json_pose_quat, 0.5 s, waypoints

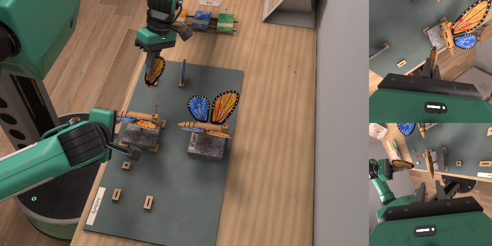R 414 -278 221, -6 71 -70, 2 -71 -71, 26. L 418 -20 165, -13 -38 -91, -51 -77 39, 2. Camera 738 -798 1015, -17 58 -80, 97 26 -1
{"right": {"position": [0.414, -0.278, 0.221], "rotation": [0.383, -0.923, -0.021, 0.024], "gripper": 0.026}, "left": {"position": [0.418, -0.020, 0.165], "rotation": [0.206, 0.940, -0.273, -0.008], "gripper": 0.002}}

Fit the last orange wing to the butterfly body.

{"left": {"position": [0.429, -0.057, 0.163], "rotation": [0.278, 0.955, -0.102, -0.002], "gripper": 0.000}}
